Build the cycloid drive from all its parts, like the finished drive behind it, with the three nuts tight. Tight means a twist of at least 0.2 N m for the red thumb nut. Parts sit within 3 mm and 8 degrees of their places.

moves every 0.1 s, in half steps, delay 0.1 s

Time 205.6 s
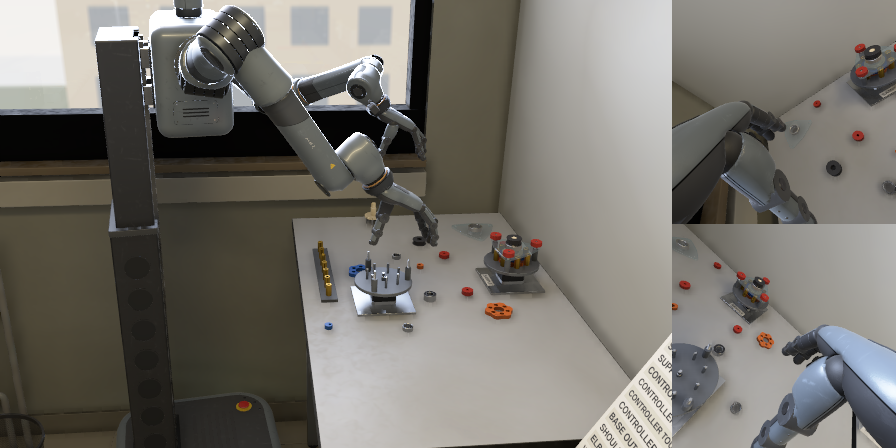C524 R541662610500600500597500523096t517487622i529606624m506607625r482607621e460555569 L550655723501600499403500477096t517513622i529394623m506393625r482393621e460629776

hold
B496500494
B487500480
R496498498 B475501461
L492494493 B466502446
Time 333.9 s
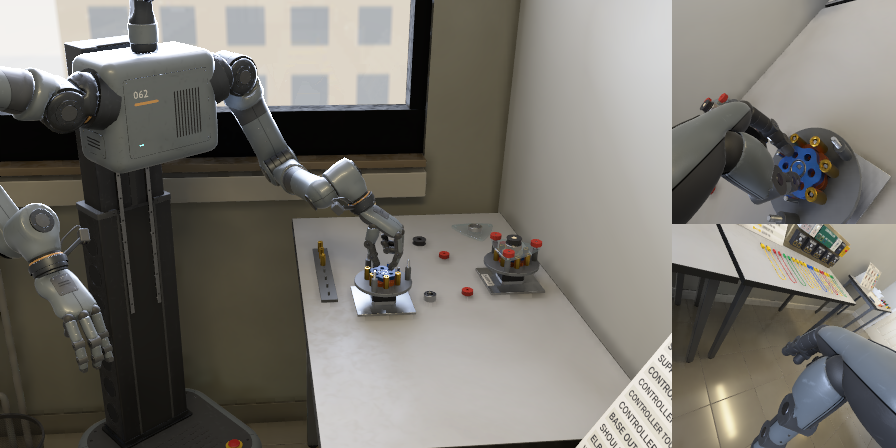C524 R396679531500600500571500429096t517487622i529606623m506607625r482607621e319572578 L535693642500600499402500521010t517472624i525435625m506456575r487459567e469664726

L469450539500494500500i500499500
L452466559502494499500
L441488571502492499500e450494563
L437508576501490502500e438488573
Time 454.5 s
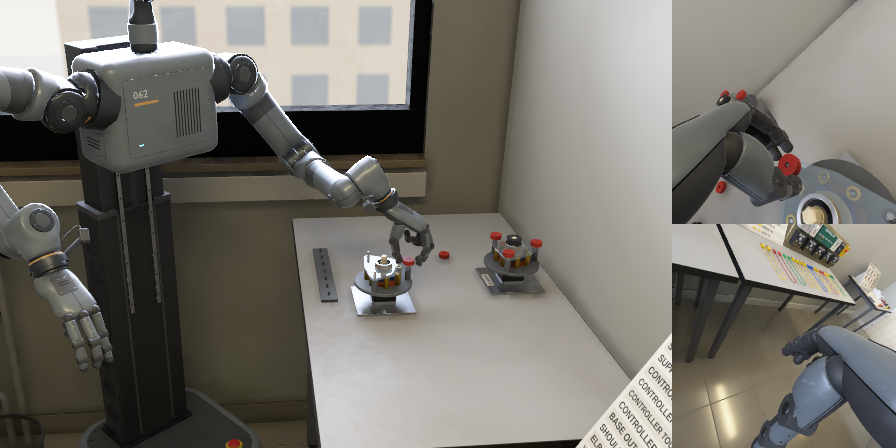C524 R396679531500600500571500429096t517487622i529606623m506607625r482607621e320572578 L549690642499600498400499494028t517475624i526431625m506431625r487460566e483658723

L499500498502462499500t500500499i499505500m500505500
Lt501501500i500501500m500505500e505498484
Lm500505500
Lt501495499i500503499m500501499
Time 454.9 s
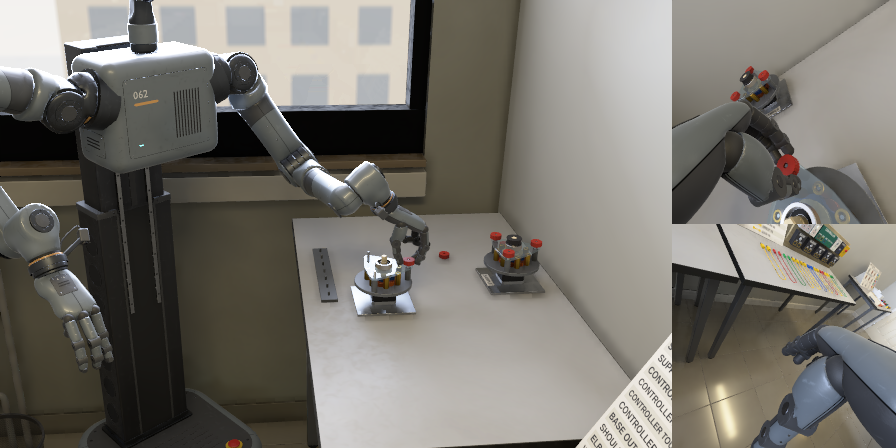C524 R396680531500600500571500429096t517487622i529606623m506607625r482607621e319572578 L549691642500600499404500471023t517476624i525435625m506436625r487460566e482660713

Lt501489497i500505498m500502498r500500498
L497500500501518502500t500488497i500505498r500500497
L498500501500542500500i500506499m500504499r500500497
L501498502500568500500m500505498r500500497
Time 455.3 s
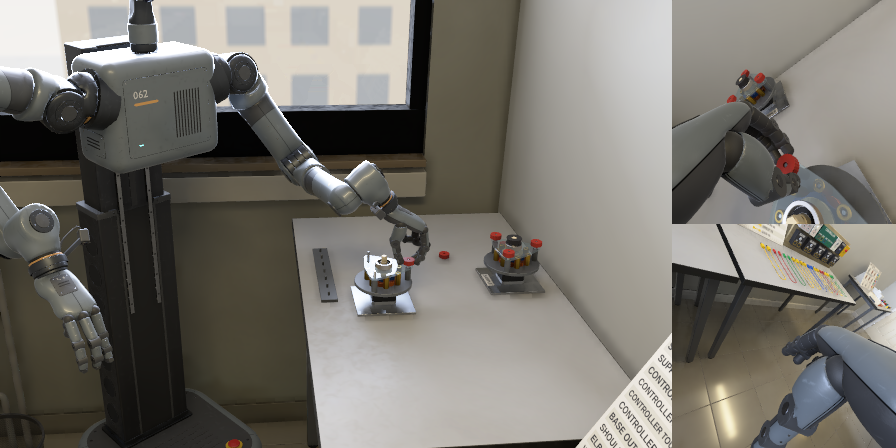C524 R396680531500600500571500429096t517487622i529606623m506607625r482607621e319572578 L549691642500600500402500480020t517473623i525436624m506436624r487460564e482659715

L500498503498588501500r500500497e515468585
L500500503498598501500t501489498i499507498m500505498r500500497
L498500501498602501500t501487497r500500497
L498500501498602501500t500487497i499508498m500505498
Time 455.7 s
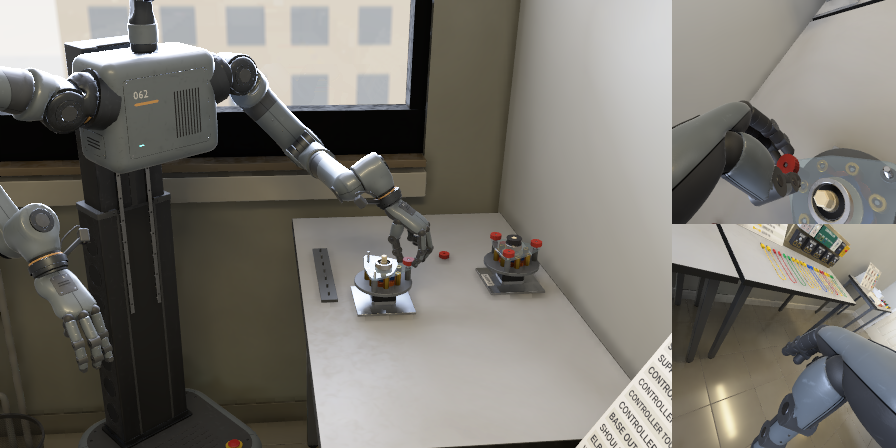C524 R396679531500600500571500429096t517487622i529606623m506607625r482607621e319572578 L549691642500600500410500544020t517473623i525436625m506437624r487460560e485653731

L498500504498600501500t500488497r500499498
L498500504498600501500r500499498
L500500503498600501500
L501500504500600503500
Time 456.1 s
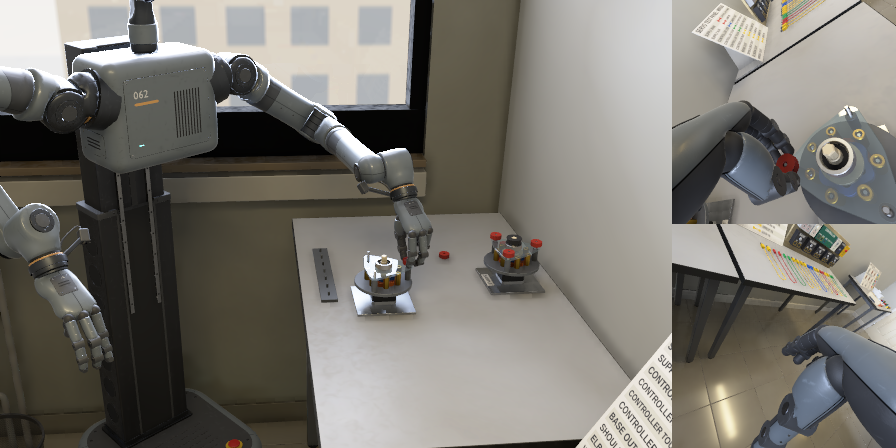C524 R396680531500600500571500429096t517487622i529606623m506607625r482607621e319572578 L549691642500600500464500593019t517472623i525436625m506436624r487459558e493639741

L501500504500600503500r500499499e539478449
L500500503500602503500
L500500503500602503500
L500500503500602503500
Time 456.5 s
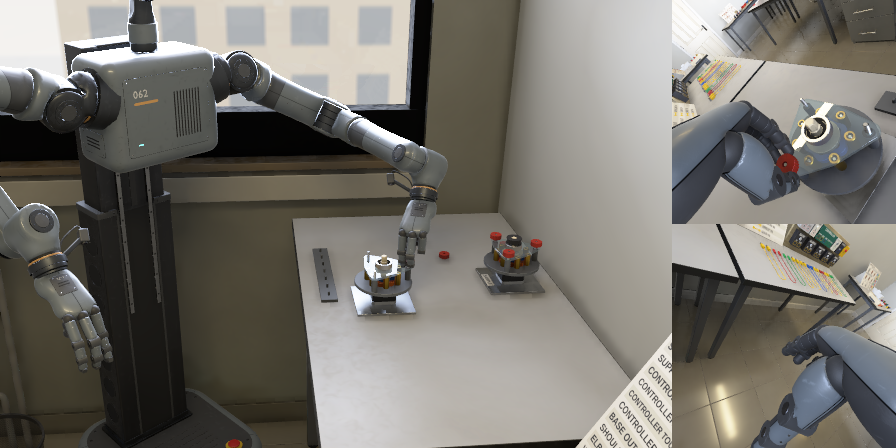C524 R396680531500600500571500429096t517487622i529606623m506607625r482607621e319572578 L549691642500600500536500593019t516472623i525436625m506436624r487458557e502633732

L501498502500602503500
L501498502500602500500
L501498502500600500500
L501498502500586500500
